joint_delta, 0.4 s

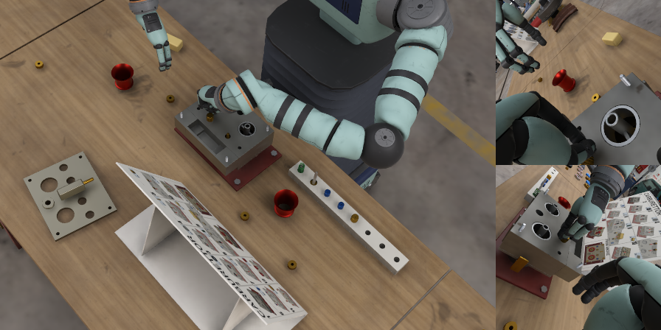R joints 58 67 -38 112 117 -79 5, 476 -173 966, -1 1 -100, 36 93 0, 54, tips 13 6 105, 18 73 105, 3 72 105. L joints 76 44 -64 103 102 -65 8, 469 -2 913, 0 0 -100, -17 98 0, 0, tips 18 -40 101, 14 -41 103, 6 -38 52. Torso joints 219. Base. Camera 1048 630 2143, -38 -33 -86, -73 68 6

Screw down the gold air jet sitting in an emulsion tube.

R500500500500500500500501t500500500i500500500m500500500 L500500500499500500499516t495524503i499479502m499500507 B500500500
